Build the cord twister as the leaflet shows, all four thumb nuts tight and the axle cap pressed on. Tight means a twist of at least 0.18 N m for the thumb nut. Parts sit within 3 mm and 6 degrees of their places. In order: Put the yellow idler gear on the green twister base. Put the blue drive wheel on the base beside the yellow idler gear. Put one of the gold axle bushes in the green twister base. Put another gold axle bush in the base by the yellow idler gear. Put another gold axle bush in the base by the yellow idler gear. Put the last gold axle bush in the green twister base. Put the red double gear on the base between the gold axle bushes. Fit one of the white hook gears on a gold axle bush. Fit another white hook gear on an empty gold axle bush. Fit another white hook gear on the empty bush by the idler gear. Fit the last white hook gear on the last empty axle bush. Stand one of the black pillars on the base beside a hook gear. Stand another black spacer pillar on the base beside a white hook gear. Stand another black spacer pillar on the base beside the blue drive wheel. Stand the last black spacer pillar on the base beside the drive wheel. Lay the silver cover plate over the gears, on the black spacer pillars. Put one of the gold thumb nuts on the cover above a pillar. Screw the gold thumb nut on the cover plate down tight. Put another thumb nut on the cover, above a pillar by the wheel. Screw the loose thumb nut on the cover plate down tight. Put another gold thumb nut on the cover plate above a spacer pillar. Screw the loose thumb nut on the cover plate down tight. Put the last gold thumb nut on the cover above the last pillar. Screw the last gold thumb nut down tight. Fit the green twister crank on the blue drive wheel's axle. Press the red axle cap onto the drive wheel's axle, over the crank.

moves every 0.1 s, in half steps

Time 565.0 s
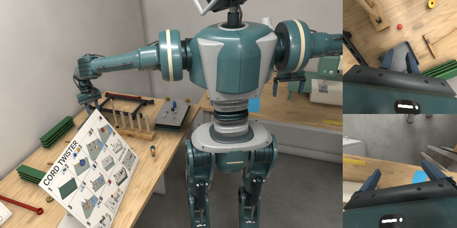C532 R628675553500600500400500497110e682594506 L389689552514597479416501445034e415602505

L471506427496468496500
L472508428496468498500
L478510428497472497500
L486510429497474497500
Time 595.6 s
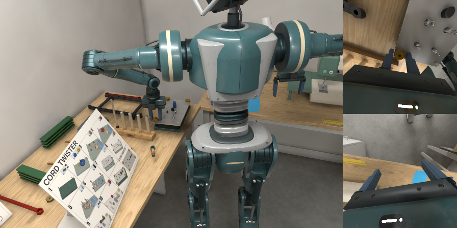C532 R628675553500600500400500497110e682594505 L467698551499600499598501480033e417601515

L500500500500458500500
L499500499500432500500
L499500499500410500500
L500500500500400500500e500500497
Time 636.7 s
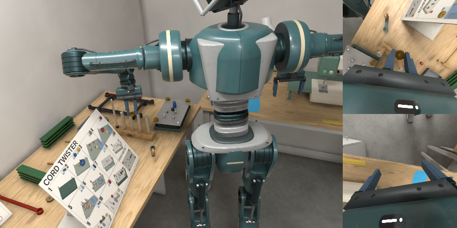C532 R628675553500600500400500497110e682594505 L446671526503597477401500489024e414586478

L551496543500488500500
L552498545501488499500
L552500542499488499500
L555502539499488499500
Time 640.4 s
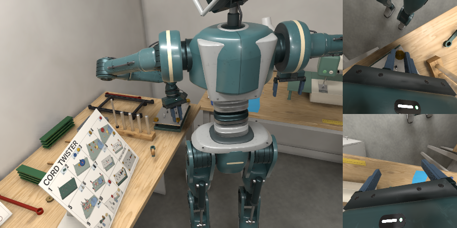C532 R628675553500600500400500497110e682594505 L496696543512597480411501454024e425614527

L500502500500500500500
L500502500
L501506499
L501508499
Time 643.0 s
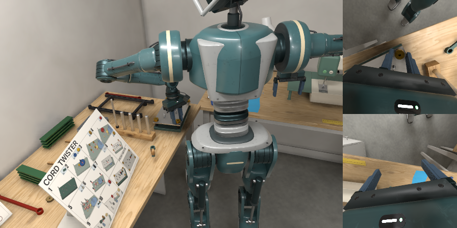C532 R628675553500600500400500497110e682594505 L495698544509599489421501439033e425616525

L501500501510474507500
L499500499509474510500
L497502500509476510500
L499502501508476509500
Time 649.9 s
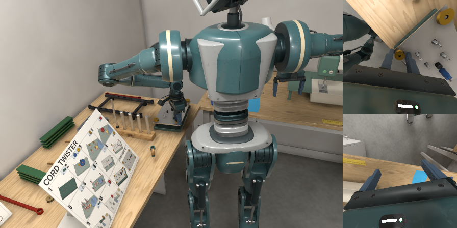C532 R628675553500600500400500497110e682594505 L496698543501600499460501592033e427620525

L500500500500400500500
L500500500500398500500
L500500500500398500500e500512489
L501500499501398501500e500512489
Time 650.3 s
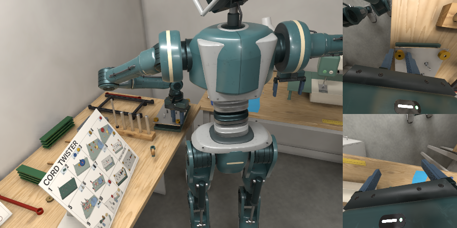C532 R628675553500600500400500497110e682594505 L496698543501600500407501537033e426623522

L501500499501398501500e501514486
L501500499500398500500e499514484
L500500500500398500500e499514484
L500500500500398500500
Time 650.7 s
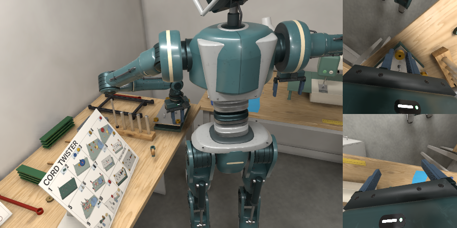C532 R628675553500600500400500497110e682594505 L496698543500600501408500461033e427627518

L500500500500402500500
L500500500500418500500
L500500500500440500500
L499500501501466501500
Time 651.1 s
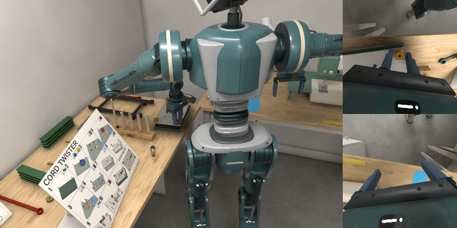C532 R628675553500600500400500497110e682594505 L496698544500600500442500418033e427630515

hold
hold
L501500499500502500496
hold
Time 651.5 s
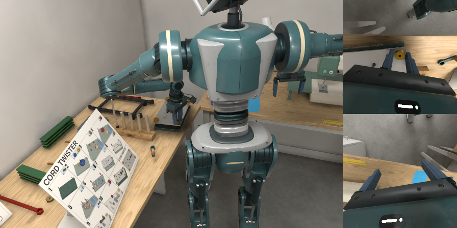C532 R628675553500600500400500497110e682594505 L496698544499600501443500418029e428630515

L500500500500500500496
hold
L500500500499500499496
hold
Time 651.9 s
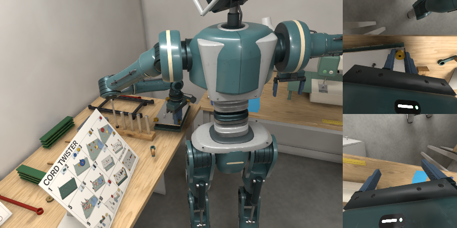C532 R628675553500600500400500497110e682594505 L496698544500600500443500417025e427630515

L500500500500500500496
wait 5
L500502500500504500500
L500502500500524500500
L500502500500548500500
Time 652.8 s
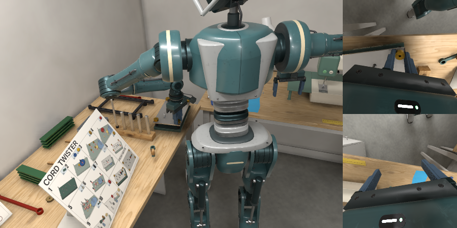C532 R628675553500600500400500497110e682594505 L496698544500600501437500422024e427630515

L500502500500574500500e495484515
L499502501500592500500e495480518
L499502501500600500500e496484517
L500502500500602500500e498486515
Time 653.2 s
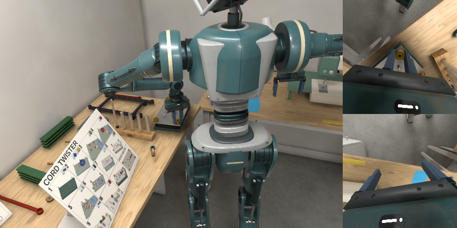C532 R628675553500600500400500497110e682594506 L496698543500600501403500476024e427626519

L500502500500602500500e498486515
L499502501500602500500e498484515
L499502501500602500500
L499502501500602500500
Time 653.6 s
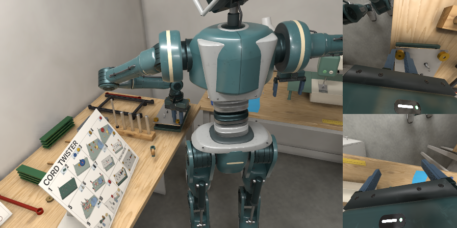C532 R628675553500600500400500497110e682594505 L496698543501600500414501551024e426623522

L499502501500602500500
L500502500500602500500
L500502500500602500500
L500502500500602500500e503482521
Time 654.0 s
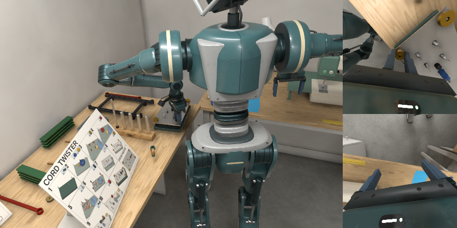C532 R628675553500600500400500497110e682594505 L496698543501600500475501597024e426620525

L500502500500602500500
L500502500500602500500
L500502500500600500500
L499502501500602500500
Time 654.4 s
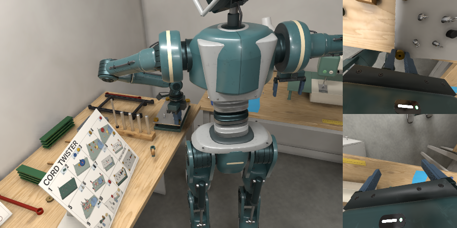C532 R628675553500600500400500497110e682594505 L495698543500600499550501587024e427616529

L499502501500604500500
L499502501500602500500e508480523
L499502501500602500500e509478524
L499502501500602500500
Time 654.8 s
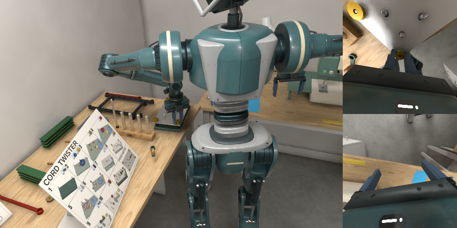C532 R628675553500600500400500497110e682594505 L495698543500600499597501526024e428612533

L500502500500602500500
L500502500500598500500
L500502503500582500500
L500500503500560500500
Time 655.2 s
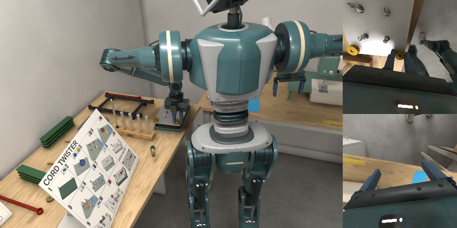C532 R628675553500600500400500497110e682594505 L495699543499600499590501456024e430608537

L500500503500534500500
hold
hold
L500500503500498500514
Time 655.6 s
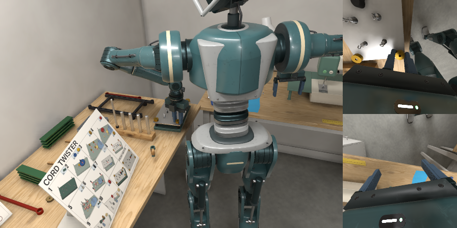C532 R628675553500600500400500497110e682594505 L495699543499600499582501443024e430607538

L500500503500498500509
hold
hold
hold
hold
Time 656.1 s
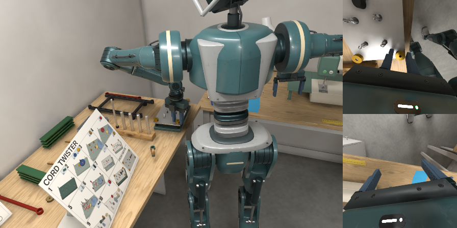C532 R628675553500600500400500497110e682594505 L495699544499600499583501444033e430607538

L501500499500496500500
L500500500500478500500
L500500500500454500500
L499500499501426501500
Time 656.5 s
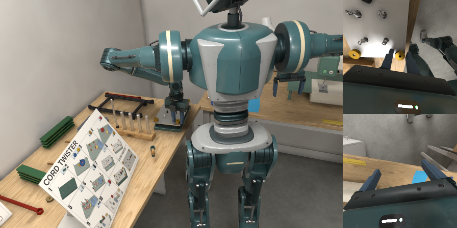C532 R628675553500600500400500497110e682594505 L495698544499600499591500460033e430609537

L499500499501406501500
L500502500500400500500e494516481
L500502500500396500500e495514483
L500500500500396500500e495518483
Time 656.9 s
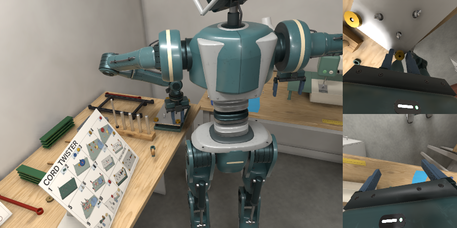C532 R628675553500600500400500497110e682594506 L495699543499600498595501532033e428612533

L500500500500396500500e494520481
L500498500501396501500e495518483
L500498500501396501500e498516483
L500500500500398500500e498516483
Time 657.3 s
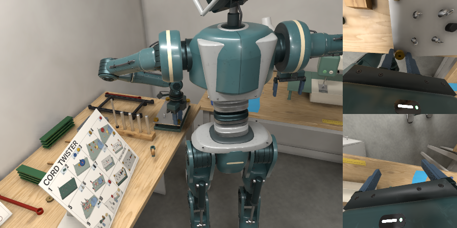C532 R628675553500600500400500497110e682594505 L495698543500600499543501590033e427616529

L500502500500398500500e496516484
L500502500500398500500
L500500500500398500500
L499500499500396500500
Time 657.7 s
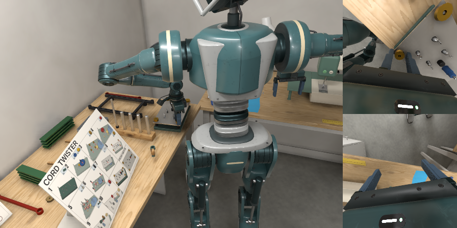C532 R628675553500600500400500497110e682594505 L496699543501600499467501594033e427620525

L500500500500398500500
L500500500501398501500
L500500500501396501500e500512489
L500500500500396500500
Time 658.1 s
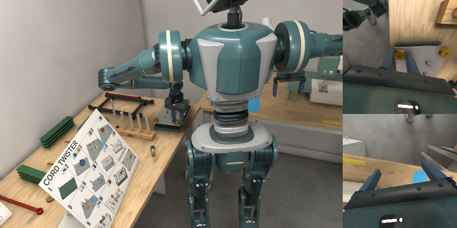C532 R628675553500600500400500497110e682594505 L496699543501600500410500543033e427624521

L501500501500398500500
L500502500500398500500
L500500500500400500500
L500500500500416500500
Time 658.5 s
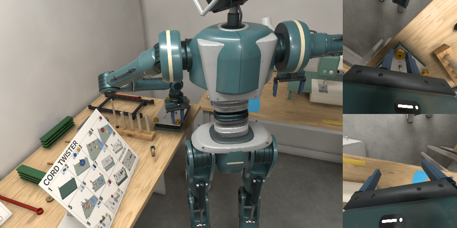C532 R628675553500600500400500497110e682594505 L496699544500600501405500467033e427627518

L501500499500440500500e500506494
L500500500500468500500
hold
hold
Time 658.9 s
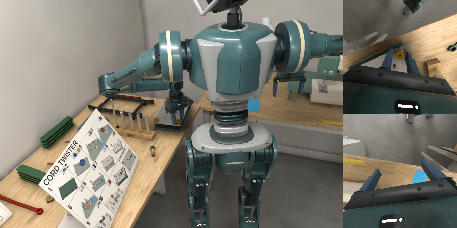C532 R628675553500600500400500497110e682594505 L496699544500600500419500442033e427628517

hold
L500500500500500500496
hold
hold
L500500500500500500496
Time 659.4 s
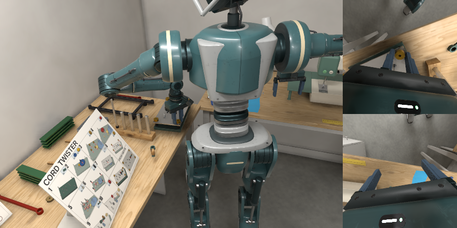C532 R628675553500600500400500497110e682594505 L496699544500600500419500442029e427628517

hold
L500500500500500500496
hold
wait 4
L500502500
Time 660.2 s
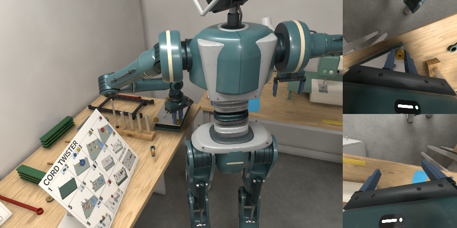C532 R628675553500600500400500497110e682594505 L496699544500600500419500442025e427628517

L500502500500512500500
L500502500500534500500
L500502500500562500500
L501502499500586500500
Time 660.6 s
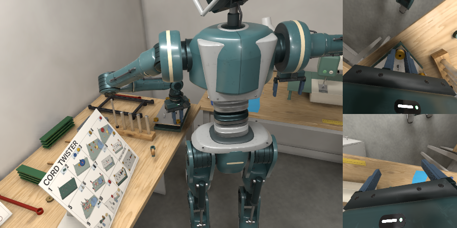C532 R628675553500600500400500497110e682594505 L496699544500600501404500473025e427627518

L501502499500598500500
L500502500500602500500e498482518
L500502500500604500500e498480518
L500502500500604500500e499482517
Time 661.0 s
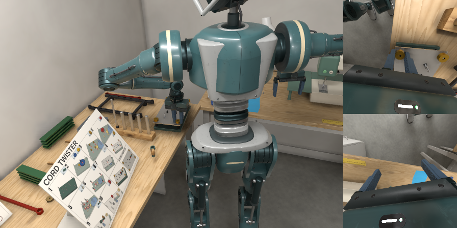C532 R628675553500600500400500497110e682594505 L496699543501600500412500548025e427624522

L500502500499604499500e499484517
L500502500499604499500e499484517
L499500499500604500500
L499500499500602500500
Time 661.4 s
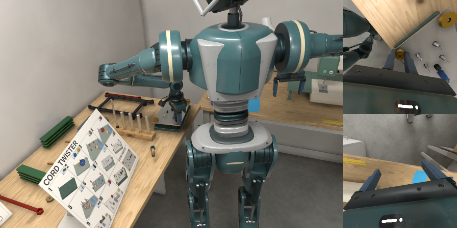C532 R628675553500600500400500497110e682594505 L496699543501600499473501596025e427620525

L497500500500604500500
L497500500500602500500
L499500501500602500500
L500500500501604501500e505480523
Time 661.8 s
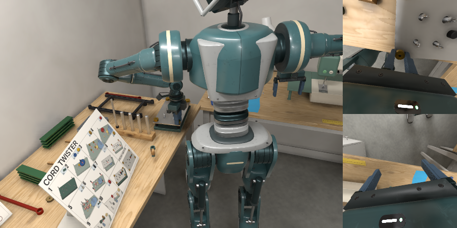C532 R628675553500600500400500497110e682594505 L495699543501600498549501587025e427617528

L500500500501602501500
L500500500500604500500
L500500500500604500500
L500500500500602500500
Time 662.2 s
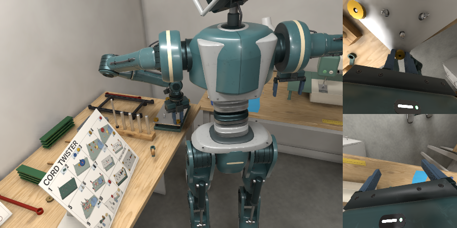C532 R628675553500600500400500497110e682594505 L495699543499600499596501527025e428613532

L501500501500604500500
L501500501500604500500e509476524
L501500501500592500500e509476524
L501500501500572500500
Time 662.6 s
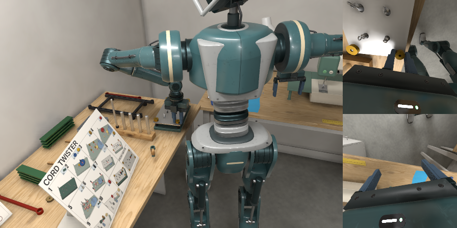C532 R628675553500600500400500497110e682594505 L495699543499600500590501457025e430608537

L501500501500548500500
L501500501500520500500
L501500501500504500500
hold
hold
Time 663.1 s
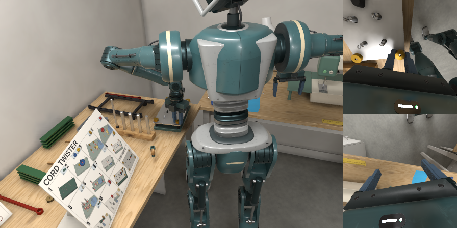C532 R628675553500600500400500497110e682594505 L495699543498600500582501443025e431607538

L501500501500500500514
L501500501500500500508
hold
hold
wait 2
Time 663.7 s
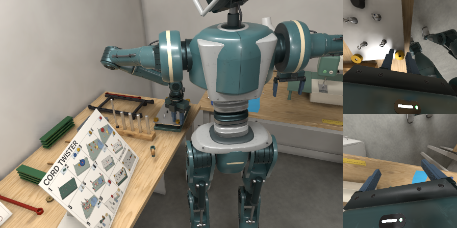C532 R628675553500600500400500497110e682594505 L495699543498600500582501443033e431607539

L500500500500486500500
L500500500500464500500
L500500500500440500500
L499500499500416500500
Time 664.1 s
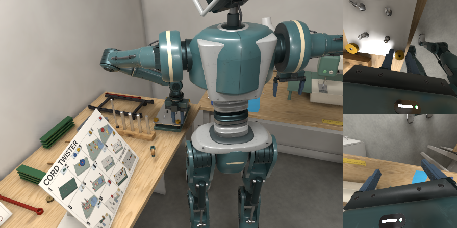C532 R628675553500600500400500497110e682594505 L495699543499600499597501475033e430609537

L497500500500400500500
L500500500500398500500
L500500500500398500500
L500500500500396500500
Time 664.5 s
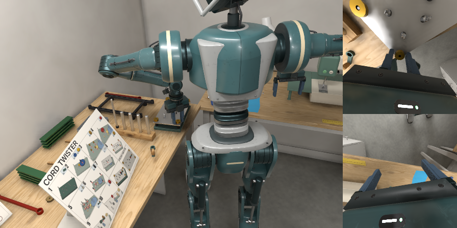C532 R628675553500600500400500497110e682594505 L495699543500600498586501551033e428614532

L500500500501398501500e498514486
L500500500501398501500e498514489
L500502500500396500500e498516486
L501502499500396500500
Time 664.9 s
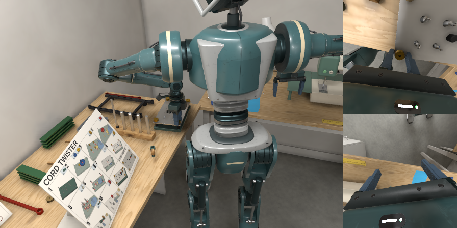C532 R628675553500600500400500497110e682594505 L495699543500600499525501597033e427617528

L500500500500396500500
L500500500500396500500
L499500499500398500500
L500500500500398500500
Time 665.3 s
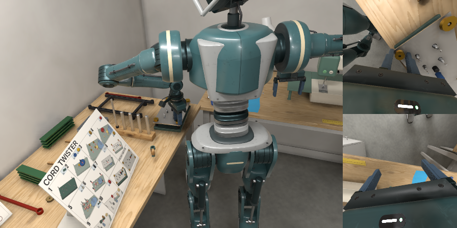C532 R628675553500600500400500497110e682594505 L496699543501600499449501586033e427621524

L500500500500396500500e500512489
L500500500500398500500e500510489
L500500500500398500500e501514486
L500500500500398500500e502514485
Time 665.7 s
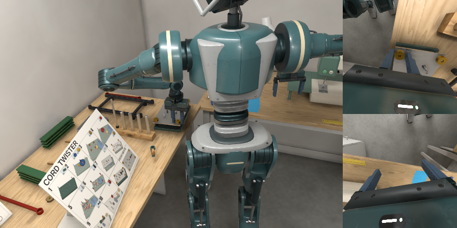C532 R628675553500600500400500497110e682594505 L496699543501600500403501525033e426624521

L500500500500398500500e502514485
L500500500501396501500e502516485
L500500500501406501500e502516487
L501500499500428500500
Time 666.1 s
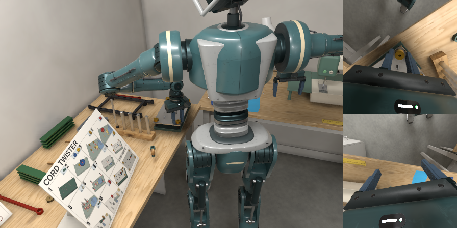C532 R628675553500600500400500497110e682594505 L496699543500600501411500454033e427627518

L500500500500454500500
hold
L501500501500496500500
hold
